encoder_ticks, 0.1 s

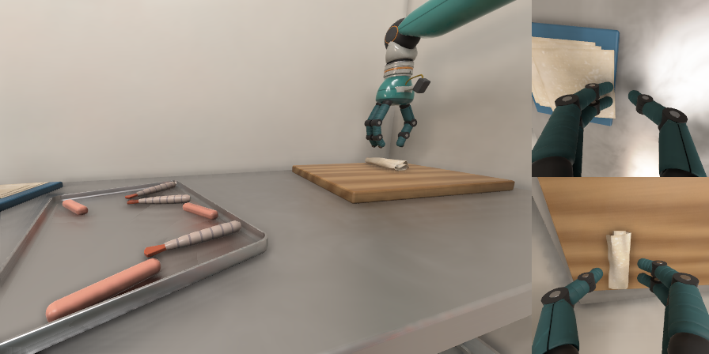R joints 130 79 -112 57 117 -85 -85, 595 -488 936, 0 0 -100, 10 100 0, 48, tips 0 -34 145, 12 32 147, -12 32 147. L joints 108 88 -79 109 94 -78 48, 522 314 882, 15 0 -99, -99 -3 -15, 21, tips 0 20 146, 12 -18 147, -12 -18 147. Torso joints 380. Base. Head -18 12. Camera 184 -29 957, 93 -30 -21, -31 -95 0
3525,2946,769,2695,3375,1082,1086,48,0,-34,145,12,32,147,-12,32,147,3278,3051,1154,3288,3114,1161,2596,21,0,20,146,12,-18,147,-12,-18,147,380,0,0,2048,1844,2184

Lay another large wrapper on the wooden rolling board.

3524,2946,769,2695,3375,1082,1086,48,0,-33,145,12,31,146,-12,32,147,3276,3047,1156,3278,3111,1166,2591,20,0,20,145,12,-18,147,-12,-19,146,380,0,0,2048,1844,2184
